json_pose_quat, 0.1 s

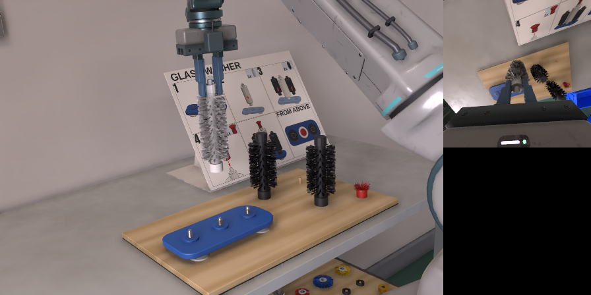R 676 36 254, 0 0 -100, 0 -100 0, 23. Camera -234 418 434, 88 -38 -29, -42 -91 -7
{"arm": {"position": [0.676, 0.036, 0.254], "rotation": [0.000, -1.000, 0.001, -0.001], "gripper": 0.023}}

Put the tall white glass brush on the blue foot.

{"arm": {"position": [0.646, 0.052, 0.257], "rotation": [0.000, -1.000, 0.001, 0.000], "gripper": 0.000}}
